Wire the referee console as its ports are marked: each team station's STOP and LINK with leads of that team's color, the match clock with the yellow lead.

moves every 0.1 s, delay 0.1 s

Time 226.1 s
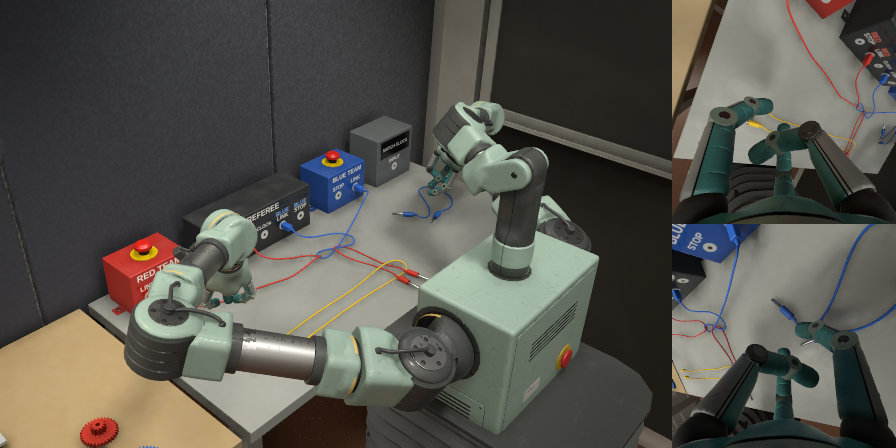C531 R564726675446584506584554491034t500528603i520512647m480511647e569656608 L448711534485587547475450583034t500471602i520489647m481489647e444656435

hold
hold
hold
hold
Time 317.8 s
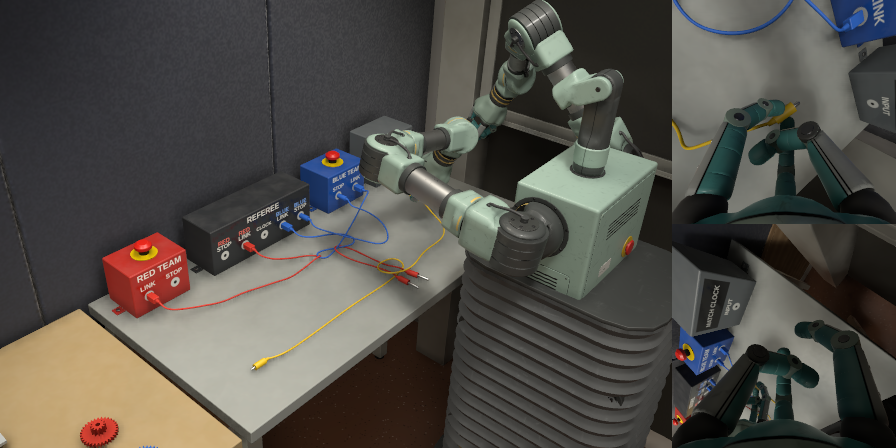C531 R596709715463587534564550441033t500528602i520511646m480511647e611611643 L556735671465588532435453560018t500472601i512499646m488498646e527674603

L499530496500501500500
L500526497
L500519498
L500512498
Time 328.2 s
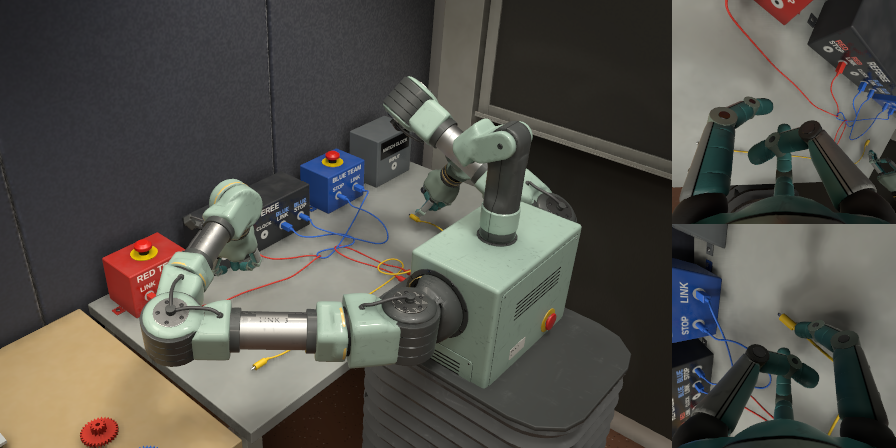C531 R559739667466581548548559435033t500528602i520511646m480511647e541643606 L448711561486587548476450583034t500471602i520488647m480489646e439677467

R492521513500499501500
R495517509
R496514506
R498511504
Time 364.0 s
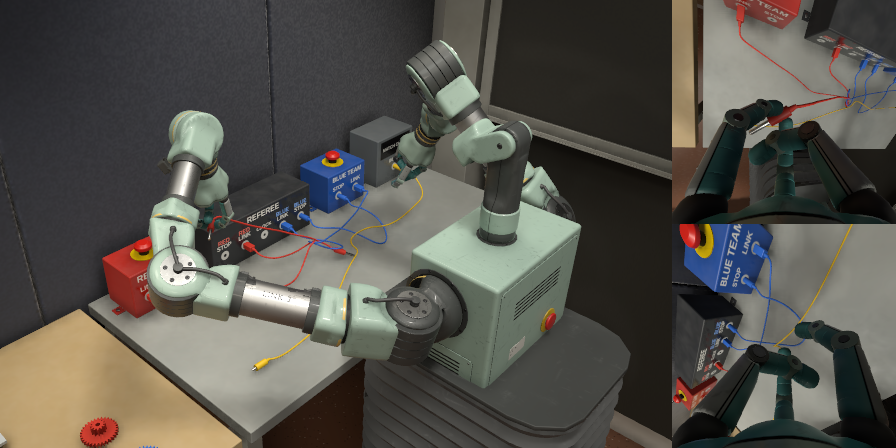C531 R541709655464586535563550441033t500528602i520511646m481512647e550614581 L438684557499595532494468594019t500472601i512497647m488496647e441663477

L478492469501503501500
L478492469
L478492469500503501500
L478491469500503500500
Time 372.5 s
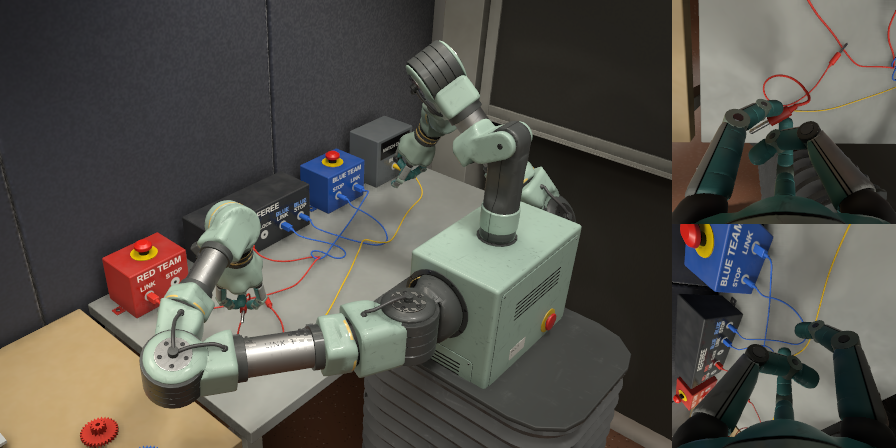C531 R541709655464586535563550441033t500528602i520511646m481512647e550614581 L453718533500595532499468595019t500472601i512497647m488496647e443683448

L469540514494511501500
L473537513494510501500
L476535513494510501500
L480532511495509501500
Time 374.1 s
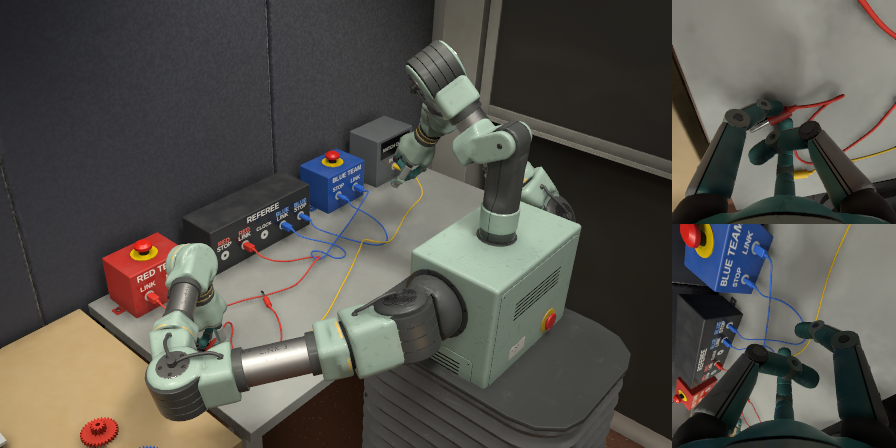C531 R541709655464586535563550441033t500528602i520511646m481512647e550614581 L437747540504598520519479596019t500472601i512497647m488496647e442697459

Lt500499501i508495499m492495499
hold
Lt500500499
Li508495500m492495500
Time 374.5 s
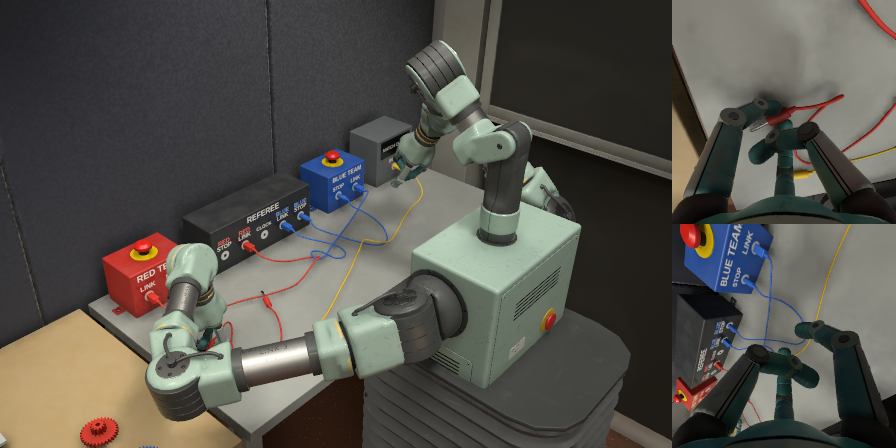C531 R541709655464586535563550441033t500528602i520511646m481512647e550614581 L437747540504598520519479596028t500471602i517494646m483492646e442697459

Li503497501m497497501
Li500497501m500498501
hold
Lt500500501
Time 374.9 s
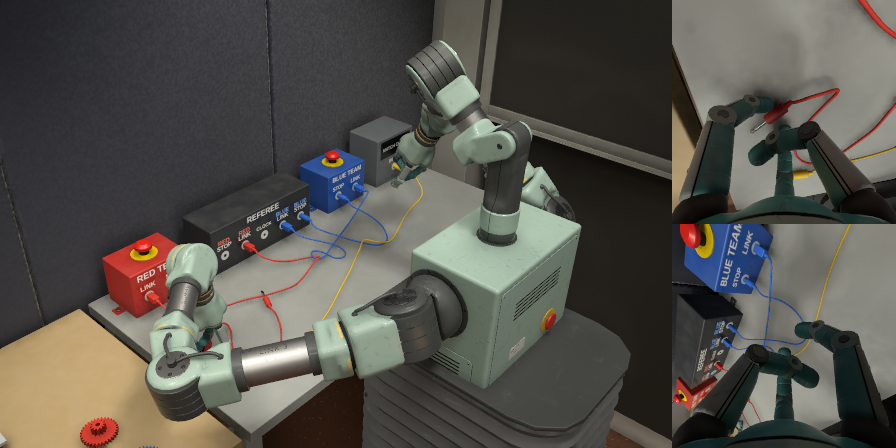C531 R541709655464586535563550441033t500528602i520511646m481512647e550614581 L437747540504598520519479596034t500472601i521489647m479489647e442697459

hold
Lt500500502
hold
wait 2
L503491499
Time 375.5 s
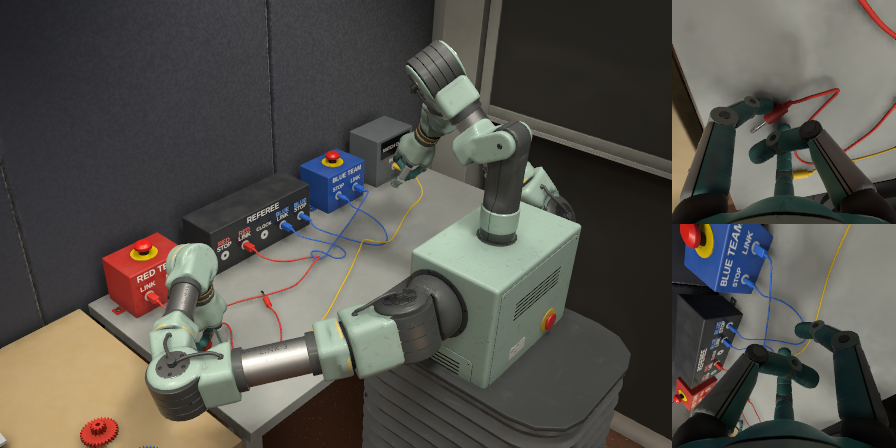C531 R541709655464586535563550441033t500528602i520511646m481512647e550614581 L437747540504598520519479596033t500472603i520489647m480489647e442697459

L505483497
L508470496
L511459498501499500500
L513449509504494500500
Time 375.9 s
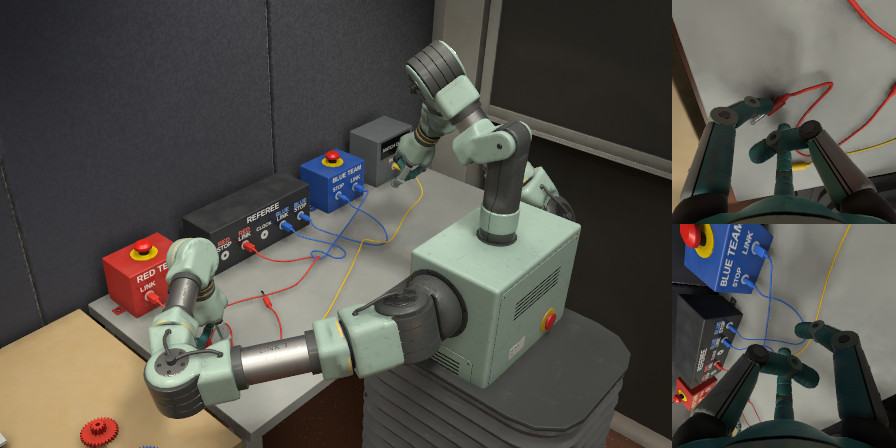C531 R541709655464586535563550441033t500528602i520511646m481512647e550614581 L438741539504598521519479596033t500472603i520489647m480489647e441693458

L514445522509487501500
L516451539513480501500
L518463551517474501500
L520479561520470501500
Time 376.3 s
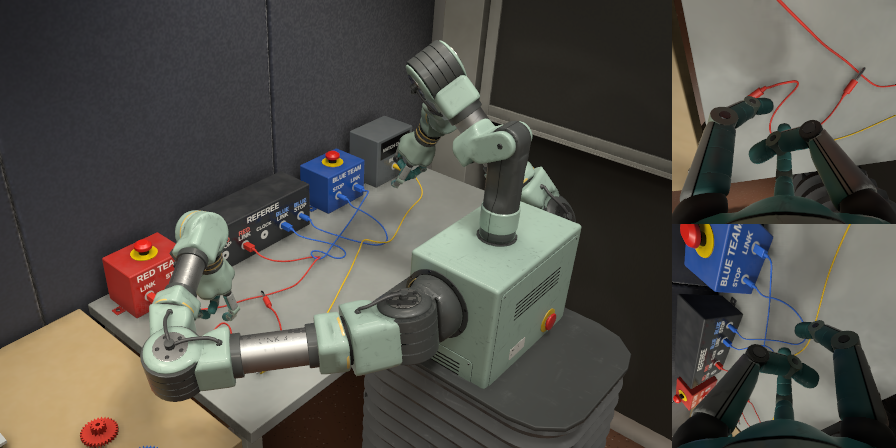C531 R541709655464586535563550441033t500528602i520511646m481512647e550614581 L442726549498595531503469595033t500472603i520489647m480489647e440687462

L521492565521469501500
L520500560520472501500
L517505549516477501500
L512504532511485501500
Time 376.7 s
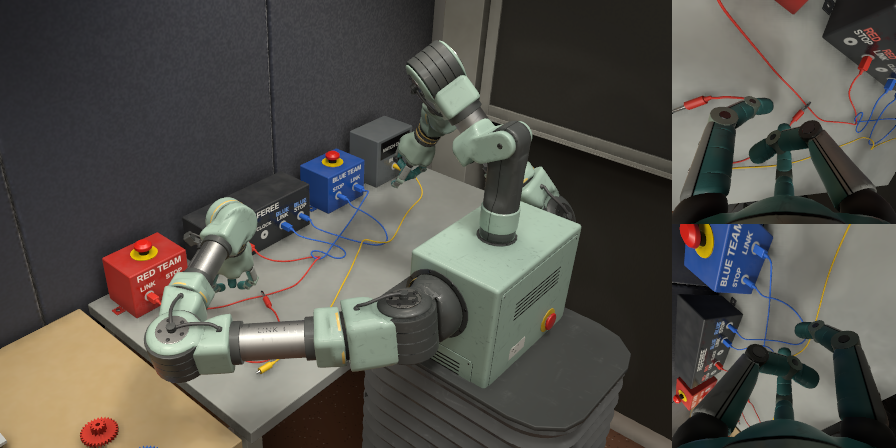C531 R541710655464586535563550441033t500528602i520511646m481512647e550614581 L447725568485587547476451584033t500472603i520489647m480489647e439690474

hold
hold
hold
hold
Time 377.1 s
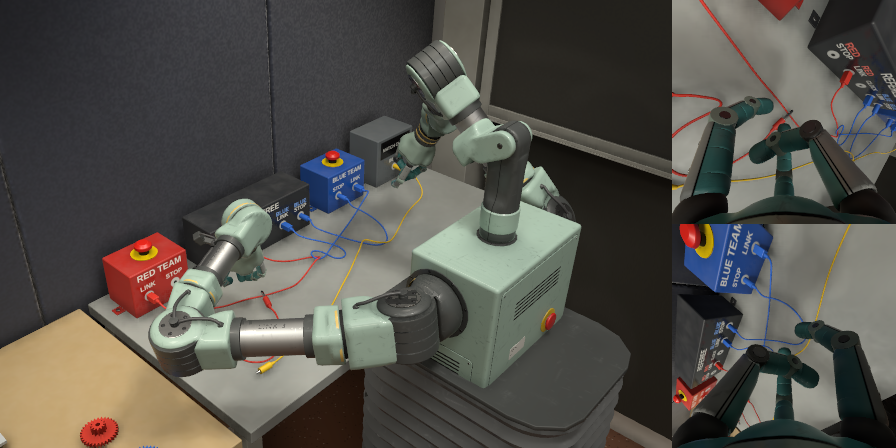C531 R541709655464586535563550441033t500528602i520511646m481512647e550614581 L449725572481584550471446579033t500472603i520489647m480489647e440692477

hold
B499500500
B491496500
B478489501
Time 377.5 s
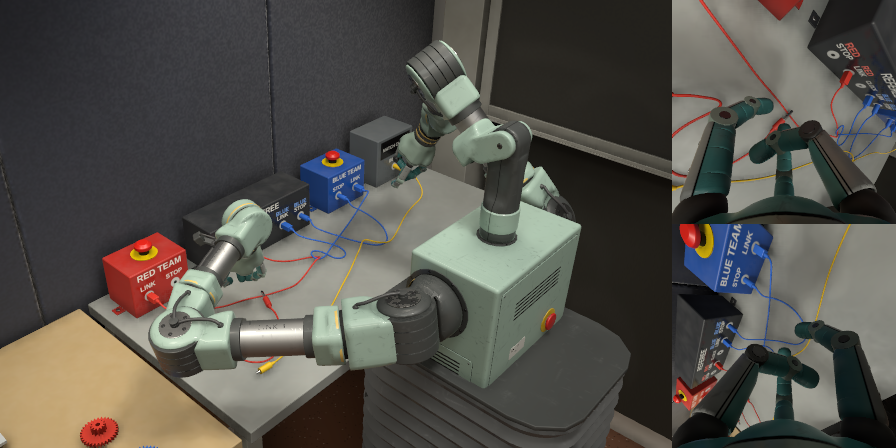C531 R541710655464587535563550441033t500528602i520511646m481512647e551614581 L449726572482584550471446579033t500472603i520489647m480489647e441692477

B465483501
B459480501
B463482500
B476488500
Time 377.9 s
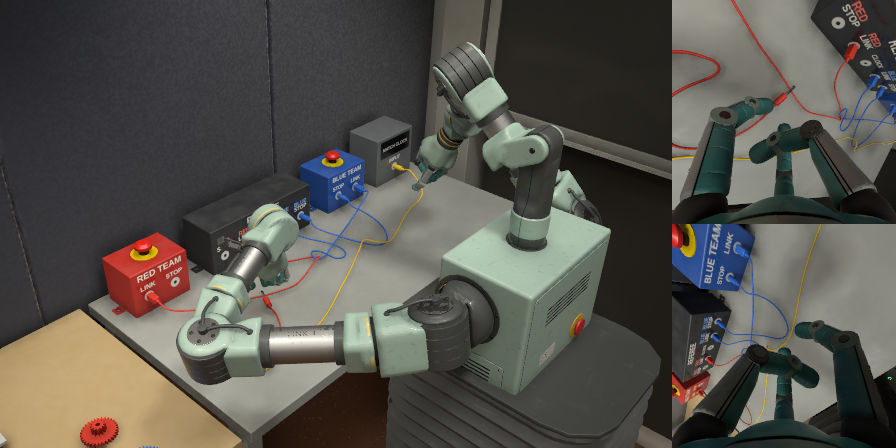C531 R559709649463586535563551441033t500528602i520511646m481512647e567613576 L467724566481584551471446579033t500472603i520489647m480489647e456692471

hold
hold
hold
hold
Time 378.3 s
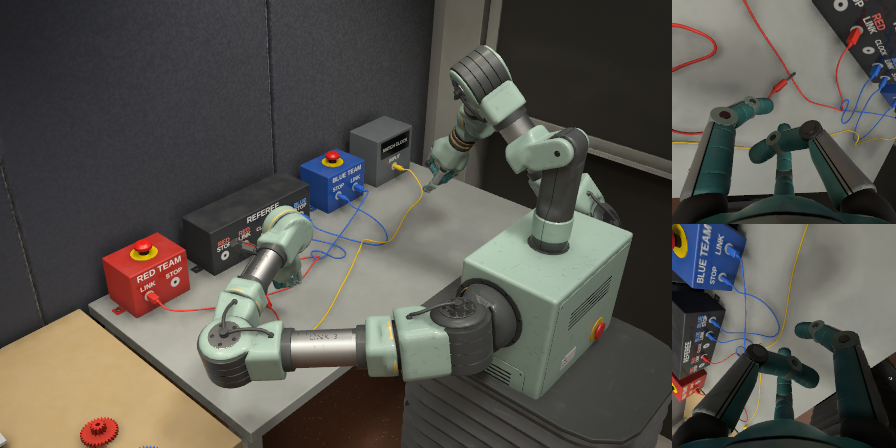C531 R558710650464587534564550441033t500528602i520511646m481512647e568615576 L466727567482585550470447579033t500472603i520489647m480489647e459692471

hold
hold
L503498500
hold
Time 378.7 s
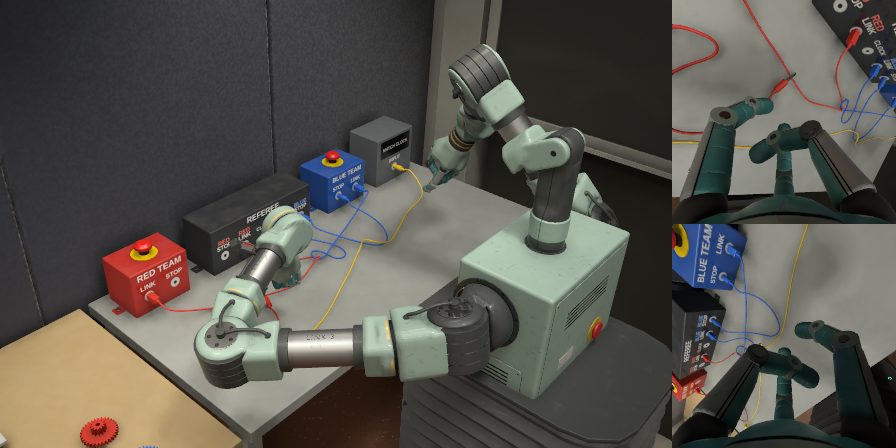C531 R561709649463586535563551441033t500528602i520511646m481512647e569614575 L468725565481584551471446579033t500472603i520489647m480489647e459692471

hold
hold
hold
hold
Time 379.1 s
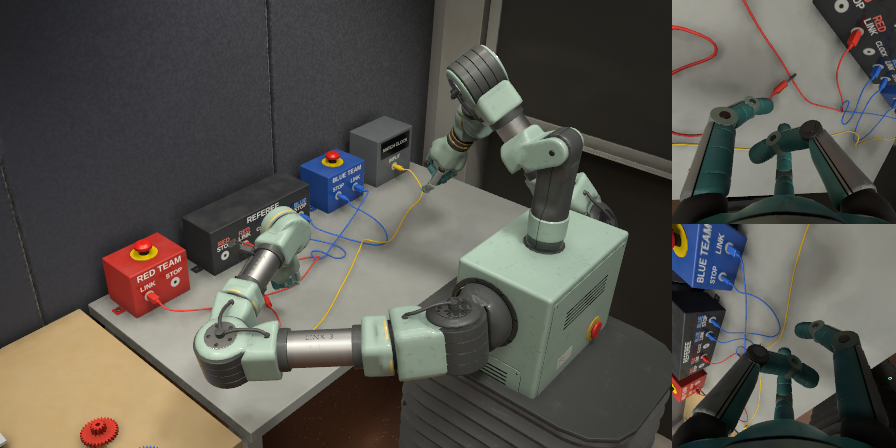C531 R560710649464587535563550441033t500528602i520511646m481512647e569614575 L467726566481584550471446579033t500472603i520489647m480489647e459692471

hold
hold
hold
hold
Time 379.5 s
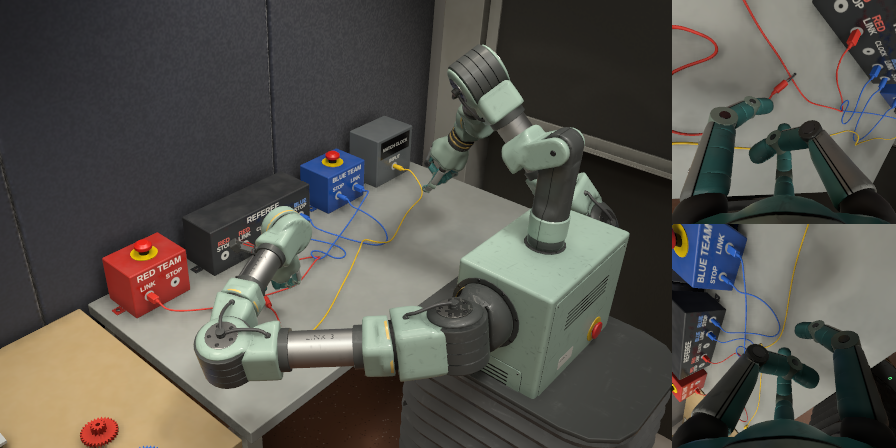C531 R560709649464586535563550441033t500528602i520511646m481512647e569614575 L467726566481584550471446579033t500472603i520489647m480489647e459692471

hold
hold
hold
L500504503
L499511508
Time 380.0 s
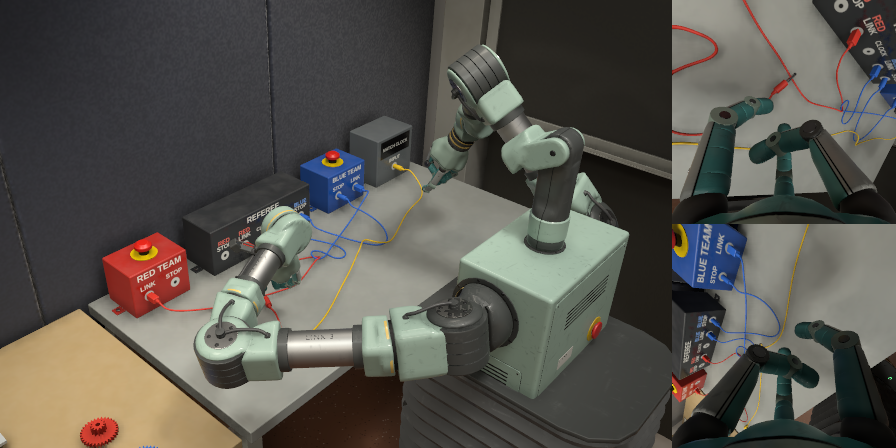C531 R560709649464586535563550441033t500528602i520511646m481512647e569614575 L468726566481584550471446579033t500472603i520489647m480489647e459692471

L497521514
L495528519499499500500
L495533522
L494533522
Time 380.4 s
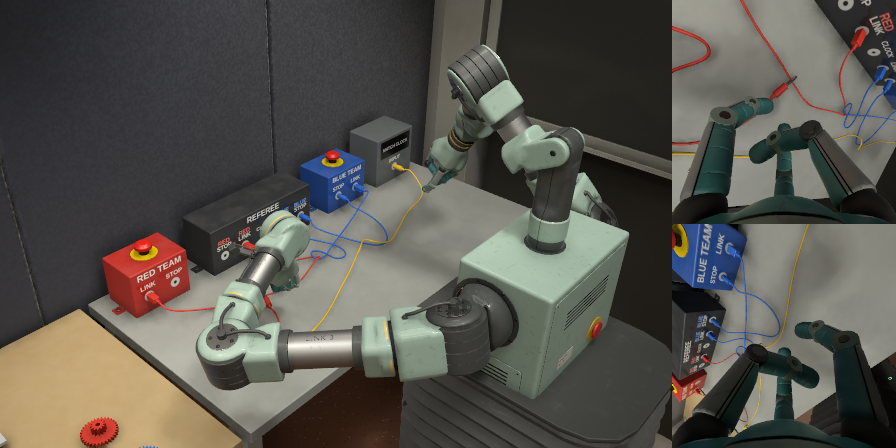C531 R560709649464586535563550441033t500528602i520511646m481512647e569614575 L466732570481585550470447579033t500472603i520489647m480489647e460697475

L495532520500499500500
L495528517
L497524513
L498519509
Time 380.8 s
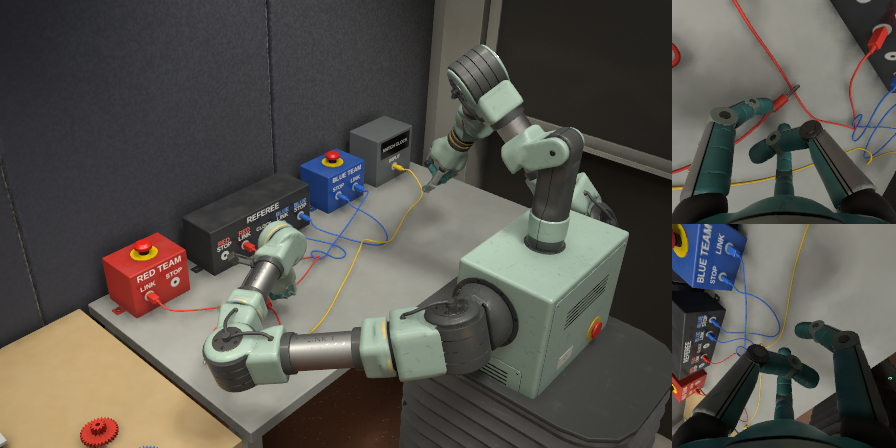C531 R560709649464586535563550441033t500528602i520511646m481512647e569614575 L464742576481585549469447579033t500472603i520489647m480489647e461703479

L499514506
L499510504
L500506502
hold
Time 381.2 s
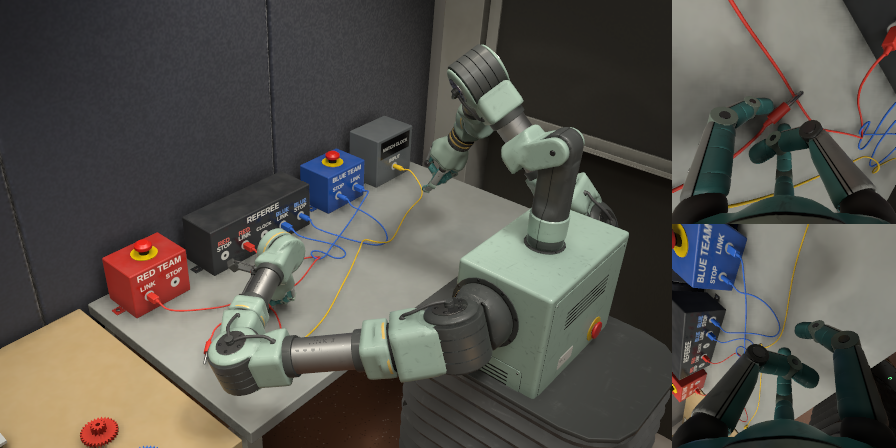C531 R560709649464586535563550441033t500528602i520511646m481512647e569614575 L463747578481585549469447579033t500472603i520489647m480489647e462706481

Li500499500m500499500
Li500498500m499498500
Li499497500m499496500
Li499496500m499495500
L501500500
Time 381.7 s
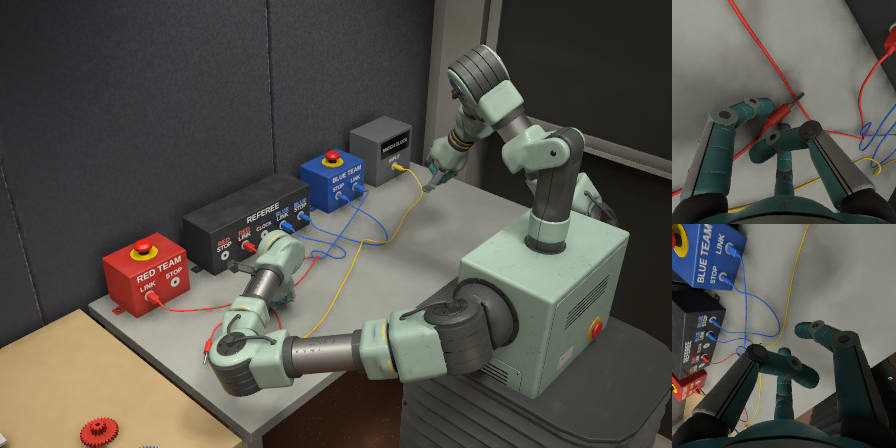C531 R560709649464586535563550441033t500528602i520511646m481512647e569614575 L463747578481585550469447579033t500472603i520489646m480489646e462706481

Li500496501m499495501
hold
hold
hold
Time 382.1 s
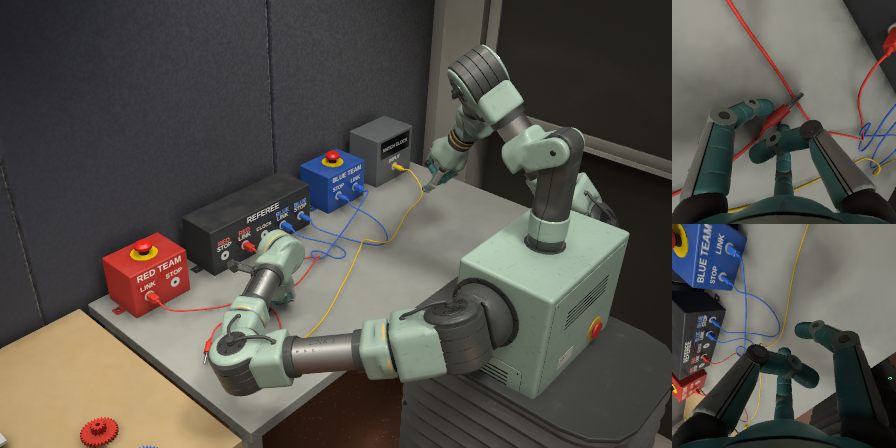C531 R560709649464586535563550441033t500528602i520511646m481512647e569614575 L463747579481585550469447579033t500472603i519488646m480488646e462706481

Li493505501m506505501
Lm507505501
hold
Li499501502m502501502
Li502499503m498499503
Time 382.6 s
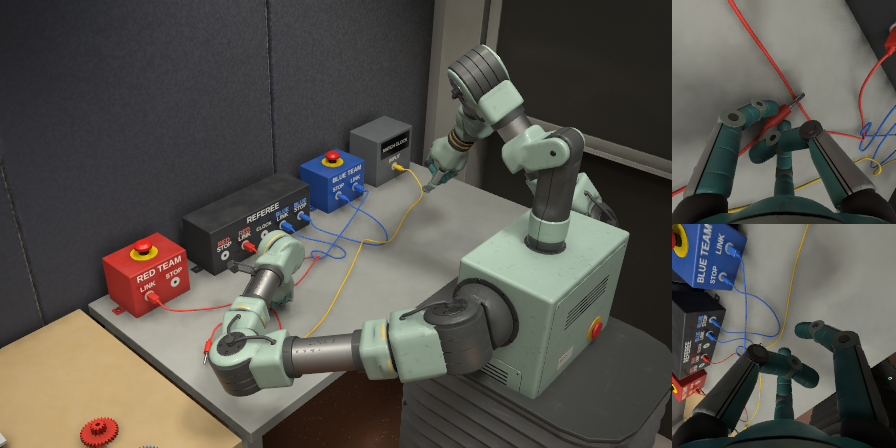C531 R560709649464586535563550441033t500528602i520511646m481512647e569614575 L463747579481585549469447579024t500472603i513493647m486493647e462706481

Li503498503m497498503
Li505497503m495497503
hold
hold
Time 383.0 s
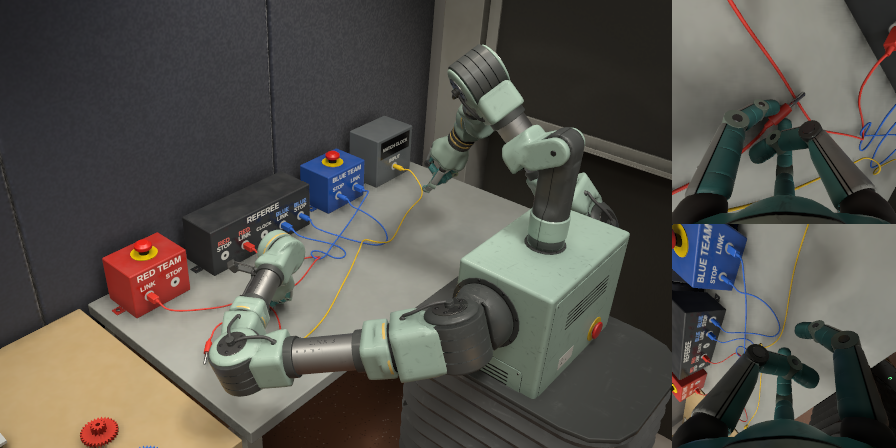C531 R560709649464586535563550441033t500528602i520511646m481512647e569614575 L463747579481585550469447579024t500472603i514494649m485493649e462706481

hold
Li485506492m516508491
Li485507492m517508491
Li486506493
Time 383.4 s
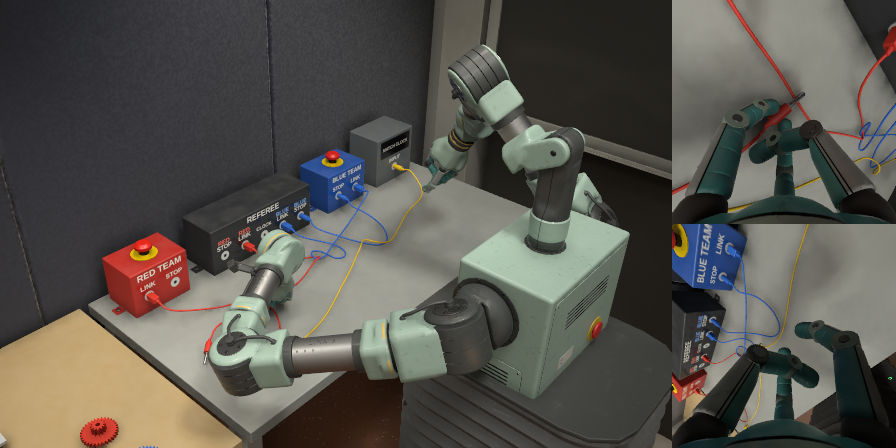C531 R560709649464586535563550441033t500528602i520511646m481512647e569614575 L463747578481585549469447579021t500472603i512495648m488495648e462706481

Li488501495m512502495
Lm511500495
Lm511499496
hold
